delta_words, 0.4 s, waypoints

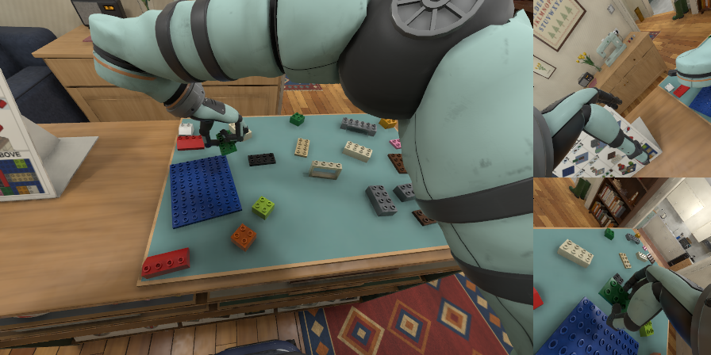R -69 271 308, 1 100 0, 95 -1 31, 13, tips 14 20 91, 14 56 92, 5 36 61. L -322 13 209, 0 100 0, 14 0 -99, 81, tips 13 10 103, 18 -89 104, 3 -90 105. Base. Head -9 32. Camera 345, 4 77 64, 100 -5 0

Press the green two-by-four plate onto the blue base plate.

R left 12 down 6 near 8 tipaway 0 close 1t500501500i500499499m500500500 L right 0 tipaway 0 B500500500
